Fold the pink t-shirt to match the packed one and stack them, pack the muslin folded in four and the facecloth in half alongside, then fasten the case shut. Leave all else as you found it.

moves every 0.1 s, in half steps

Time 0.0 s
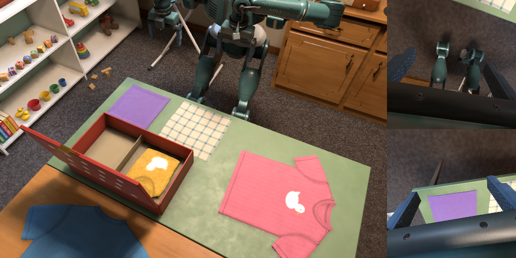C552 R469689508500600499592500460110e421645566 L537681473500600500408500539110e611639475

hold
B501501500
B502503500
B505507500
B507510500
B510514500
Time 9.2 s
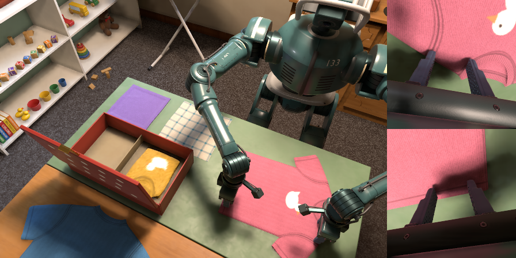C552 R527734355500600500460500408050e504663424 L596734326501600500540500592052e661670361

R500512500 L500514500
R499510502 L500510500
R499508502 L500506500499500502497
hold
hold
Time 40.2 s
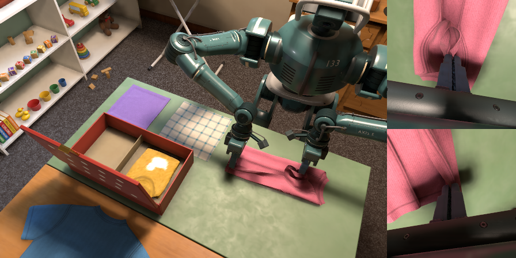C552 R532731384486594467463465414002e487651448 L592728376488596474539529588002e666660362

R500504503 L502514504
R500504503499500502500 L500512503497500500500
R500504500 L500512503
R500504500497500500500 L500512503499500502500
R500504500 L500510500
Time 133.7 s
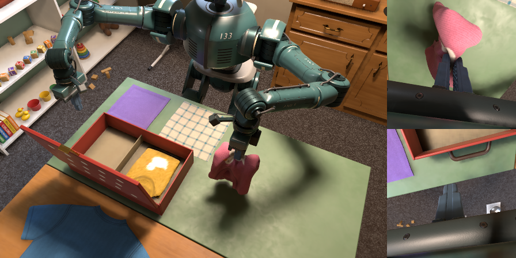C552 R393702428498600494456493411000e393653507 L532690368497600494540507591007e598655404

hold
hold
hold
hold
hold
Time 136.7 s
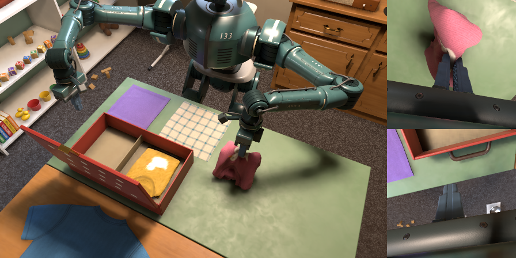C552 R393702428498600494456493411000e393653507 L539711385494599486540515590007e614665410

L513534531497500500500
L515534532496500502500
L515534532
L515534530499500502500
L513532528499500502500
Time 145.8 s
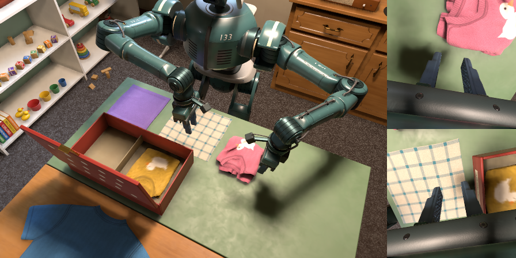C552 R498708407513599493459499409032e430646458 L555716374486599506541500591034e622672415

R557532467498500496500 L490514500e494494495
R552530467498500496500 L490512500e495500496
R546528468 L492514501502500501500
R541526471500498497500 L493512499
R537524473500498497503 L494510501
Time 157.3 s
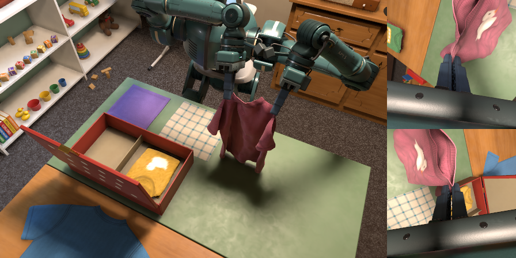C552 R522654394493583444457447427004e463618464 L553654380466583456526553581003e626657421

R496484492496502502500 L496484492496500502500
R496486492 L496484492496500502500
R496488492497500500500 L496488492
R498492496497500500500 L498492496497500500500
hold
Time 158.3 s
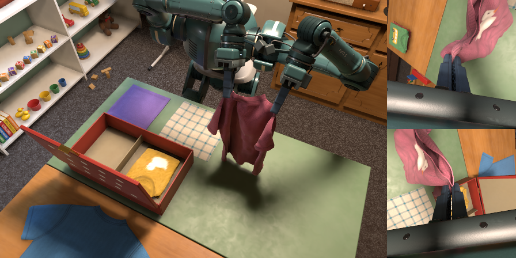C552 R522651392492581442457445429004e464618465 L552651379465582454526555579003e625656420

hold
hold
hold
hold
hold
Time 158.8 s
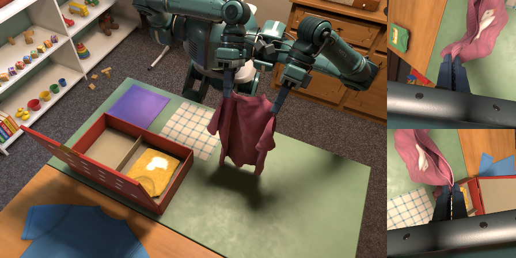C552 R522651392492581442457445429004e464618465 L552651379465582454526555579003e625656420

hold
hold
hold
hold
hold
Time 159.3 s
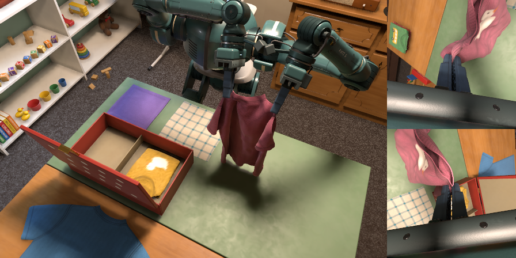C552 R522651392492581442457445429004e464618465 L552651379465582454526555579003e625656420

hold
hold
hold
hold
hold
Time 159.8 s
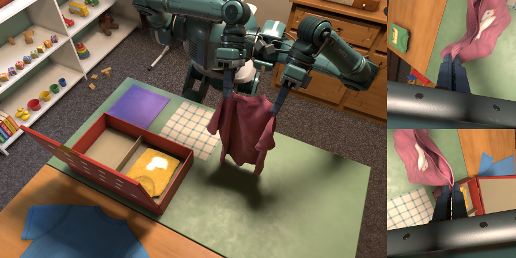C552 R522651392492581442457445429004e464618465 L552651379465582454526555579003e625656420

hold
hold
hold
hold
hold
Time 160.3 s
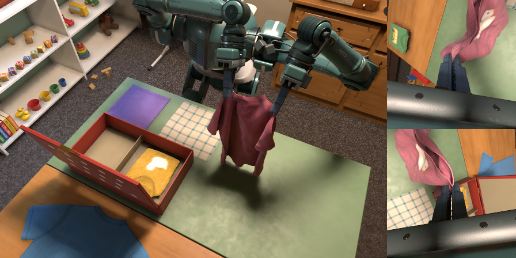C552 R522651392492581442457445429004e464618465 L552651379465582454526555579003e625656420

hold
hold
hold
R497500500 L499500502 B500501500
R496500502 L496500502 B500502500
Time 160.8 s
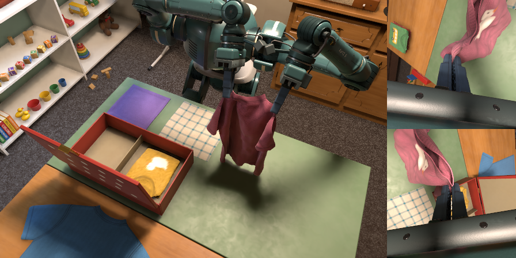C552 R522651392492581442457445429004e464618465 L552651379465582454526555579003e625656420

R496500502 L495500503 B500503500
R495500503 L493500502 B500503500
R492500504 L492500504 B500504500
R490500502 L492500504 B500505500
R490500502 L492500504 B500505500
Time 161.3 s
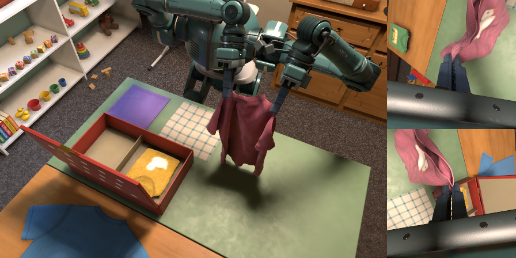C552 R522651392492581442457445429004e464617465 L553651379465582454526555579003e626655418

R491500505 L489500504 B500506500
R487500507 L485498506 B500507500
R487498507 L487498507 B500507500
R488500506 L488500506 B500508500
R484500507 L484500507 B500508500
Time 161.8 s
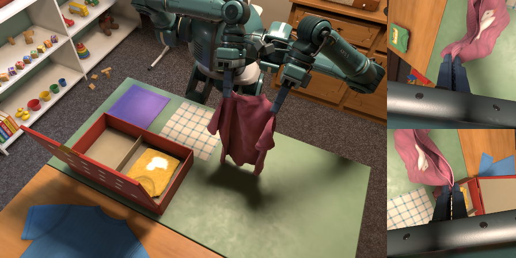C552 R522651392492581442457445429004e464617464 L552651379465582454526555579003e627654415

R482500506 L482500506 B500509500
R481500508 L481500508 B500510500
R481500508 L481500508 B500511500
R483500509 L483500509 B500511500
R478500508 L480500509 B500511500
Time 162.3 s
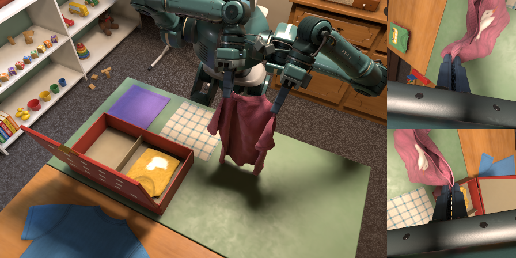C552 R522651392492581442457445429004e463616464 L552651379465582454526555579003e629653411

R477500510 L477500510 B500512500
R476500511 L477500510e488488496 B500513500
R477500510 L477500510 B500513500
R476498511 L476500511 B500513500
R473500512 L474500513 B500514500
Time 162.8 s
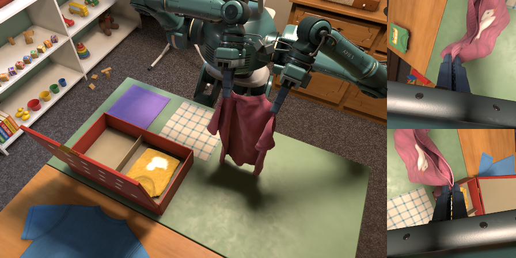C552 R521651392492581442457445429004e463616464 L552651379465582454526555579003e632650407

R474500513 L473500512 B501514499
R474500513 L473500512 B501515499
R471500510 L472500513 B500515500
R470500512 L472500513 B500515500
R472500513 L472500513 B500516500
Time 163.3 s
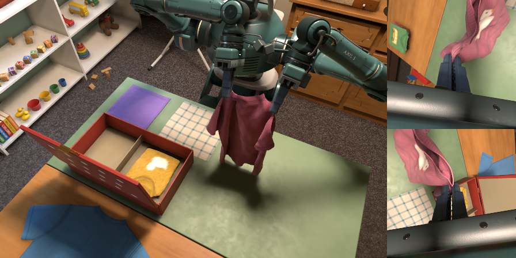C552 R521651392492581442457445429004e463617464 L552651379465582454526555579003e633648401

R470500512 L470500512 B500516500
R472500513e474498520 L472500513 B500517500
R470500515e474498523 L470498515 B500517500
R469500513 L469500513 B500517500
R469500513 L469500513 B500517500
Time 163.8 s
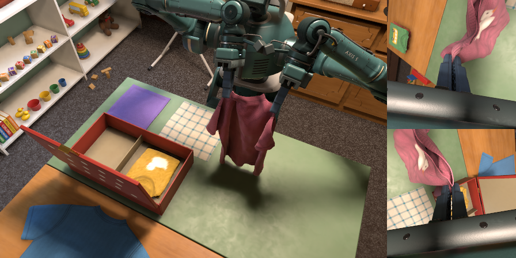C552 R521651392492581442457445429004e464617465 L552651379465582454526555579003e634645395

R468498515 L468500515 B500517500
R468500515 L468500515e474482497 B500517500
R468500515 L469500513 B500517500
R466500514 L469500513 B500518500
R469500513 L468500515 B500518500
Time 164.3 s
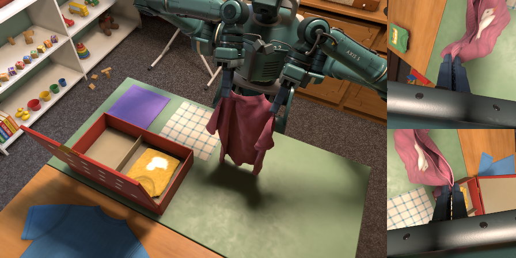C552 R521651392492581442457445429004e465619466 L552651379465582454526555579003e636641390

R469500513 L468500515 B500518500
R468500515 L468500515 B500518500
R468500515 L466500514 B500518500
R469500513 L468500515 B500517500
R466500514 L468500515 B500517500
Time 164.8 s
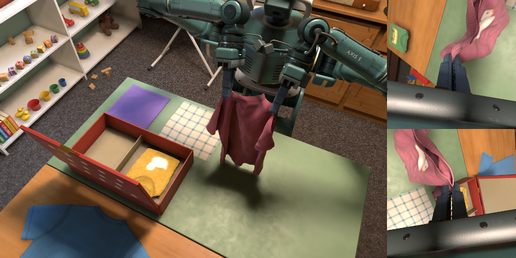C552 R521651392492581442457445429004e467622468 L552651379465582454526555579003e636638385

R466500514 L468500515 B500517500
R469500513 L469500513 B500518499
R470500515 L470500512 B500518499
R469498513 L469500513 B501517500
R469500513 L468500515 B501516500
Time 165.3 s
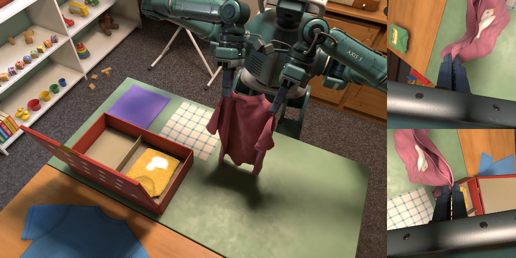C552 R521651392492581442457445429004e469625470 L552651379465582454526555579003e636636381

R469502513e484510526 L469500513e474486507 B500516500
R470500515e484508526 L470500515 B500517500
R473498514 L473498514 B500517500
R473500512 L473500512 B500516500
R471500510 L470502512 B500515500
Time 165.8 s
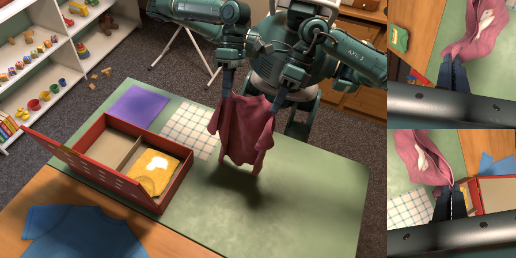C552 R521651392492581442457445429004e473628472 L552651379465582454526555579003e636633379

R472498513 L472500513 B500515500
R473500512 L473500512 B500515500
R473500512 L474500510 B500514500
R474500513 L474500513 B500514500
R476500511 L476498511 B500513500
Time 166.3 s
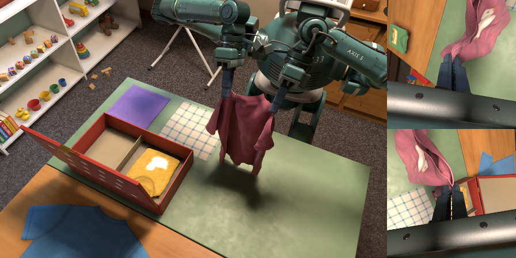C552 R521651392492581442457445429004e476632474 L552651379465582454526555579003e636631378

R477500510 L477498510 B500513500
R477500510 L477500510 B500512500
R477500510 L478500511 B500512500
R480500509 L478500511 B500512500
R481500508 L480500509 B500511500
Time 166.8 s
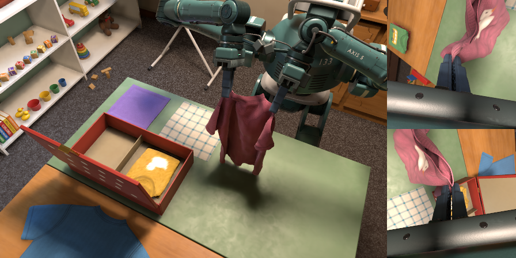C552 R521651392492581442457445429004e480635476 L552651379465582454526555579003e636630377

R481500508 L481500508 B500510500
R481500508 L481500508 B500510500
R484500507 L484500507 B500509500
R487500507 L487500507 B500508500
R487500507e497504516 L485500506 B500508500
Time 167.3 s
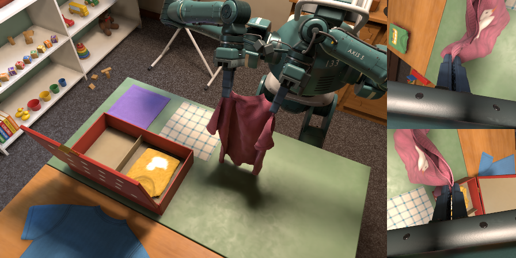C552 R521651392492581443457445429004e483638477 L552651379465582454526555579003e636630377

R485500506 L486500504 B500507500
R488500506 L489498504 B500507500
R489500504 L491498505 B500506500
R492500504 L491500505 B500505500
R492500504 L492500504 B500504500
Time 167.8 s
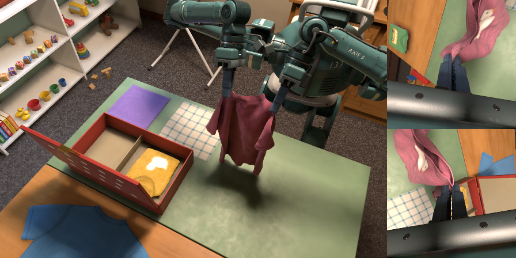C552 R521651392491581443457445429004e485639478 L552651379465582454526555579003e636630377

R492500504 L492500504 B500504500
R495500503 L495500503 B500503500
R496500502 L496500502 B500503500
hold
L497500500
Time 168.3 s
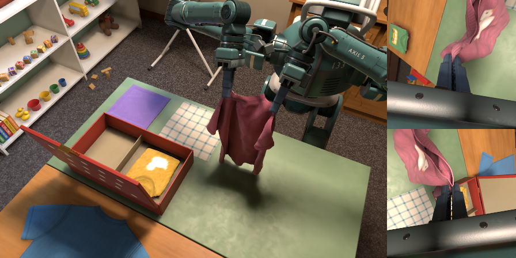C552 R521651392491581443457445429004e486640478 L552651379465582454526555579003e637629377

hold
hold
R500498500
hold
hold
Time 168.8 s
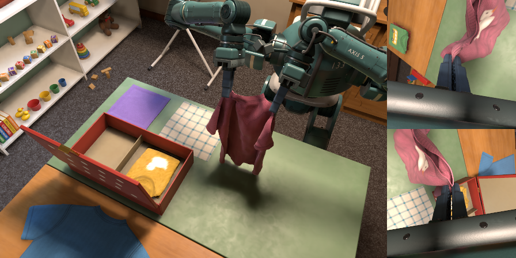C552 R521651392491581443456445429004e486640478 L552651379465582454526555579003e636629377

hold
hold
hold
hold
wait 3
R500500503500504500500 L498500499500504500500
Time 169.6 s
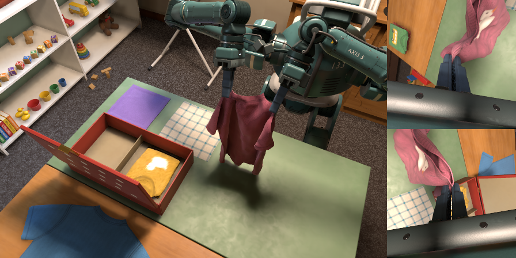C552 R521651392491581443456445429004e486640478 L552651379465582454526555579003e636629377

R502500504500508500500 L497498497500508500500
R502498507500510500500 L497498495500510500500
R504498508500510500500 L497498495499510502500
R504498508499512502500 L494498495499510502500
R505498509499514502500 L494498495500512500500
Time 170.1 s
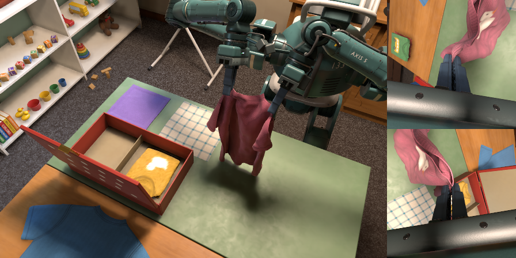C552 R522650394485581443450444434004e487638478 L550650378461581458533556576003e637631375

R504498511500514500500 L492498494500514500500
R504498511500516500500 L492498494499516502500
R506500512499518502500 L491498492499518502500
R507500513499520502500 L489498494499520502500
R507498513500522500500 L488498493499524502500
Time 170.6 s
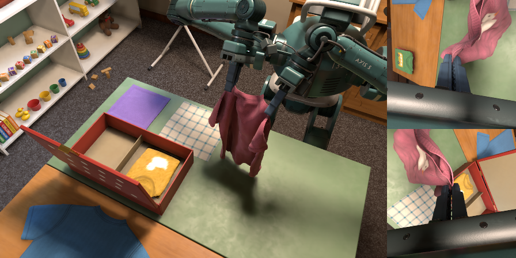C552 R523650398476580446440444444004e488635478 L548650376453581464545557569003e638634373

R506498515502526501500 L488498493500524500500
R507498516500528503500 L485498493500526500500
R507498516499528502500 L482500493499528502500
R507500516499530502500 L481500495499530502500
R507500516499532502500e522470492 L481500495499532502500
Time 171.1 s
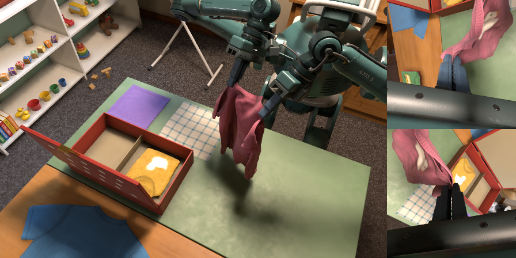C552 R525650402461580454427443462004e492629475 L543650374446581477561557555003e638639370

R509500515499534502500 L480498497499534502500
R507498516499534502500 L478500498499534502500
R506500515500534500500 L477500500499534502500
R506500512500536500500 L479500501500534503500e488514498
R507502511500536503500e534464489 L478502502500534503500e484512500
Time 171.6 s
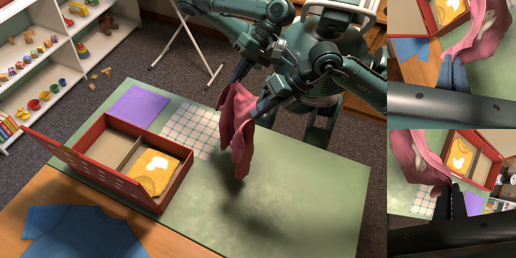C552 R527650406448579468419442487004e499622471 L538650374440580495575558533003e635643369

R510502510500534503500e538460497 L476504504499534502500
R508502512500532503500e535466492 L473504504499534502500
R507504511499532502500e528478484 L472504506500532503500
R508506506500532500500e527482483 L473506504500530503500
R508506506502530501500e532476489 L475506506500528503500
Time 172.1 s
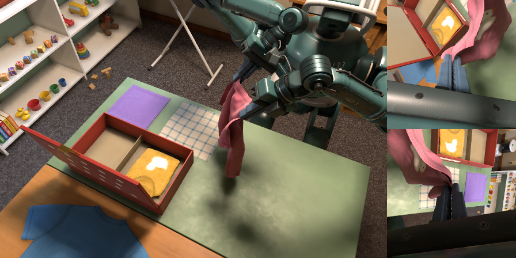C552 R529651408440579486420441512004e507614468 L530651375440579514580559509003e628647371

R508506506500526503500e535472498 L475506508499526502500
R508508506499524502500e531480494 L475506508499526502500
R506506505500524500500 L477508507500524500500
R506506502500522500500 L479508507500520500500
R504506501500518500500 L482506506499518502500
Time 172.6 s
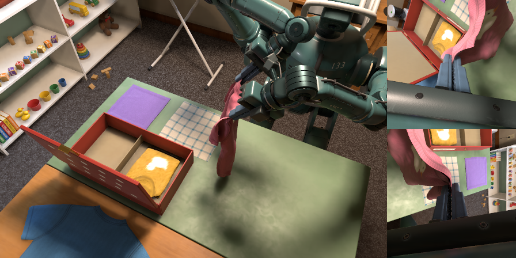C552 R531653409437578499425440530004e515609466 L524653377444578526580560491003e619648376

R506506502502516501500 L484504507499516502500
R504506501502516501500 L482504506500516500500
R504504501499514502500 L486504504502514501500
R502504501499512502500 L488504506499512502500
R502504501500510500500 L489504504499510502500
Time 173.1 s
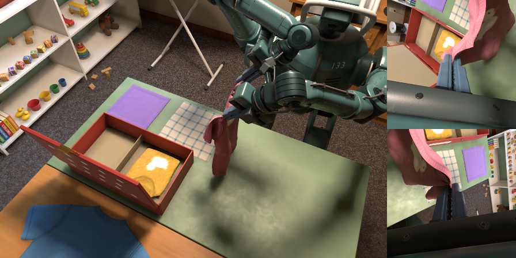C552 R532654410437577508431439539004e517608463 L521654379447578533577561480003e612647382

R502504501500510500500 L489502504500510500500
R502502501500508500500 L490502502500508500500
R503500500500506500500 L495502503
hold
hold
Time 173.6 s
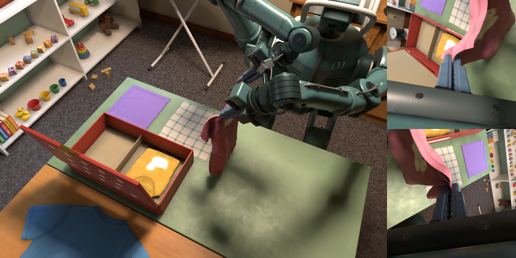C552 R533654410438577511433440543004e518608461 L519655379449578536576561477003e609646386

hold
hold
hold
hold
hold
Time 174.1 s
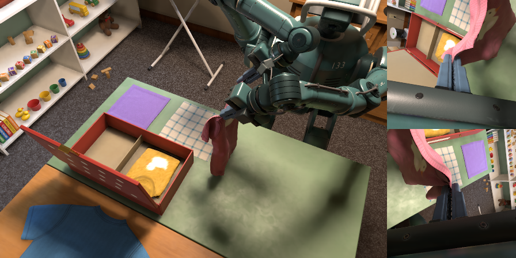C552 R532654410438577511433440543004e518608461 L519655379449578536576561477003e609646386

hold
hold
hold
hold
hold
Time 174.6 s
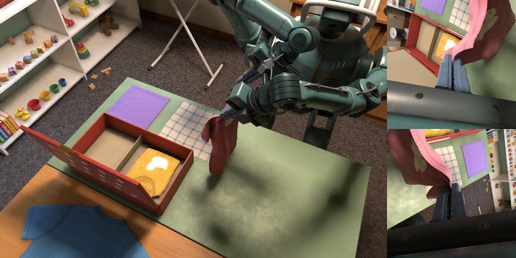C552 R532654410438577511433440543004e518608461 L519655379449578536576561477003e609646386

hold
hold
hold
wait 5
R504504498 L504504498
R508510496 L508508496
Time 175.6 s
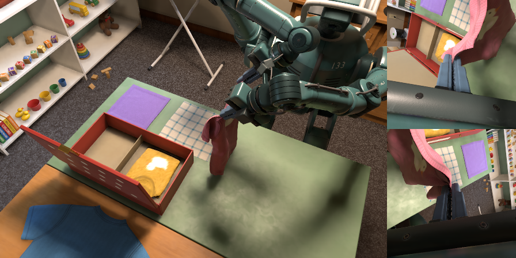C552 R533655410438577511433440543004e519608461 L519655379449578536576561477003e609646385

R512512494 L512510494
R512510494 L512512494
R514512496 L514512496
R515512494500500497500 L515512494500502497500
R515514494 L516514493
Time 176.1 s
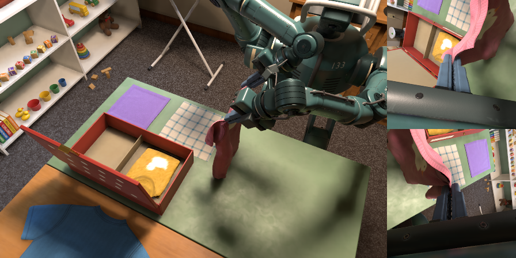C552 R536658408438578511432440543004e520608458 L523658378449578536576560477003e613650380

R515514494498498499500 L516514493
R517516491498498499500 L516516493
R520516491 L519518492498500499500
R520518491500500497500 L520520491
R520520491 L522520489500500497500
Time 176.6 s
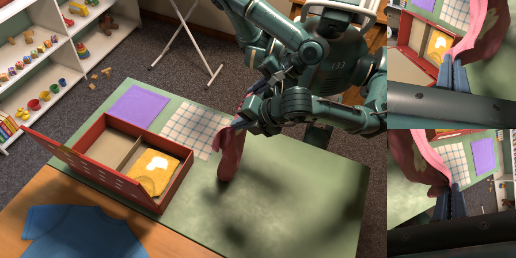C552 R541662406439579510431441543004e523608454 L527662375450579535577559476003e618655374

R523524490498500496500 L524522489498502496500
R526526490e518498484 L526524490498502496500e525510482
R527526488498500496500 L527526488498500496500
R528526487 L530528485
R531530487498498496500 L531530484498502496500
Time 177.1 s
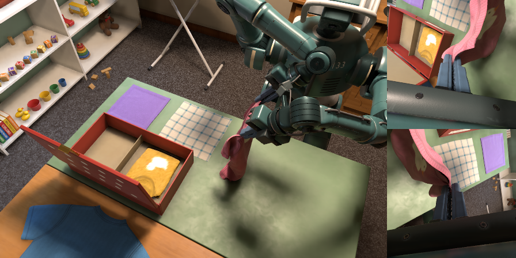C552 R548669403441581509429444543004e527608449 L534669372452581534579557475003e625659369

R534532486498498496500 L532532485499502494500
R534534486498498496500 L534534486499502494500
R535536485498500496500 L535536485498500496500
R537538483497500495500 L537536483498500496500
R538538484497500495500 L538538482498502496500
